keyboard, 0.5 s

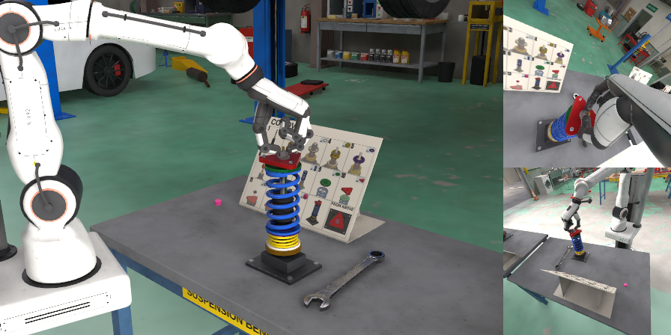R 69 380 1268, 0 100 0, 99 0 17, 3, tips 24 49 154, 28 83 157, 9 64 89, -15 61 80, -31 60 73. Camera 1391, -1 31 95, 100 2 0

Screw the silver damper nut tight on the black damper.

> f1 w1 z8 thumb -2 -16 4 index -3 16 5 little 0 -2 0
